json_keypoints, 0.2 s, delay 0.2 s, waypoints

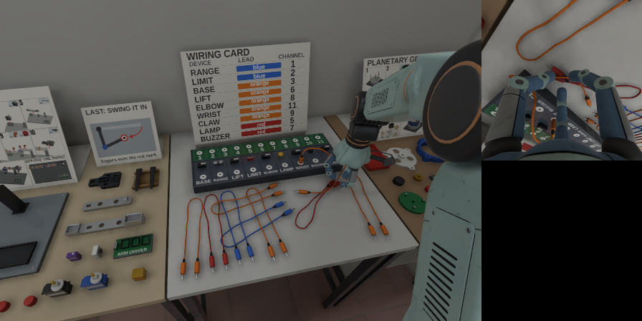R 453 -192 53, 2 -4 -100, -36 93 -5, 26, tips 0 -20 147, 18 11 147, -18 11 147. Base. Camera 62 195 598, 68 -13 -72, -19 -98 0
{"arm": {"points": [450.5, -187.2, 172.9, 460.9, -213.8, 54.1, 444.4, -170.9, 52.0], "thumb": [0.0, -20.4, 146.8], "index": [18.4, 10.8, 146.6], "middle": [-18.4, 10.7, 146.5]}, "base": [0.0, 0.0, 0.000]}

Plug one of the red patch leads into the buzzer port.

{"arm": {"points": [462.8, -188.4, 141.3, 474.7, -231.5, 28.2, 464.1, -193.5, 19.8], "thumb": [0.0, -19.4, 146.8], "index": [17.4, 10.8, 146.6], "middle": [-18.1, 11.1, 147.3]}, "base": [-0.7, 0.5, 0.000]}
